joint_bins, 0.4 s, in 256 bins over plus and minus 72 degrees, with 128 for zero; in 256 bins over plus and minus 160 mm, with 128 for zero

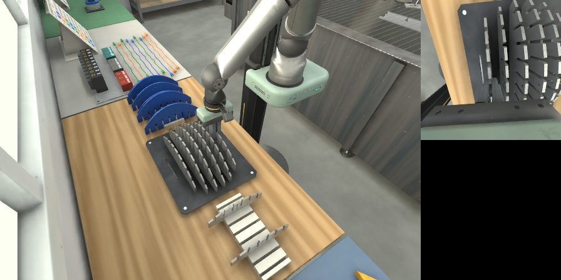R joints 41 34 -40 114 32 43 -101, 178 -441 97, 1 0 -100, 1 -100 0, 5. Torso joints 563. Base. Camera 662 -721 674, -59 32 -74, 49 87 -2

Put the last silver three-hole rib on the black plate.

130 131 131 128 130 125 126 0 128 128 128 128
